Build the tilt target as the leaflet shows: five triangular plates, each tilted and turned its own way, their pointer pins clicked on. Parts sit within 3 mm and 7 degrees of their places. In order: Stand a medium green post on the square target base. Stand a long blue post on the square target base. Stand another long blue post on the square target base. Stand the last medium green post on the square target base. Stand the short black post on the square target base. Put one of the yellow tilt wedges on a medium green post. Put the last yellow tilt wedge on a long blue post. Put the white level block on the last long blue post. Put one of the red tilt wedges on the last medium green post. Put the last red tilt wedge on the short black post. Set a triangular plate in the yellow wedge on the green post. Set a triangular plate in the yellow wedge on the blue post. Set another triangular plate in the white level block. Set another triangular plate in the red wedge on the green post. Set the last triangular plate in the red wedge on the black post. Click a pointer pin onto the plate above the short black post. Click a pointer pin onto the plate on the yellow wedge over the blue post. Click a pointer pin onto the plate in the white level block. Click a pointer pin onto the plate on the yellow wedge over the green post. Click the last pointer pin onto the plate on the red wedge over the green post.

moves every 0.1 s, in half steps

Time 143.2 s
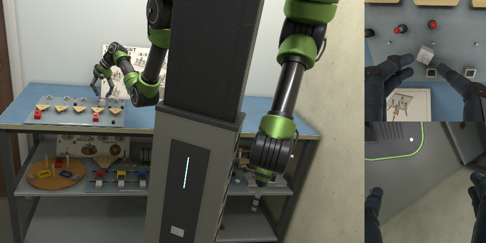C525 R598688500507598519535479591126t500425646i512574647m488574647e571600430 L413650626500600500400500492033t500526646i512475647m488475647e473617557

L501560498
L501548498
L501532498
L501514498
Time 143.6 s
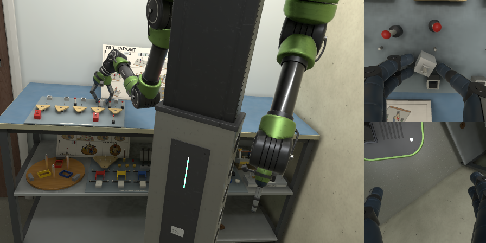C525 R597688500507598519535479591126t500425646i512574647m488574647e571600430 L413658626500600500400500492033t500526646i512475647m488475647e474618555

hold
hold
Lt500495500i500505500m500504500
Li500506500m500505500
Lt500494500m500505500
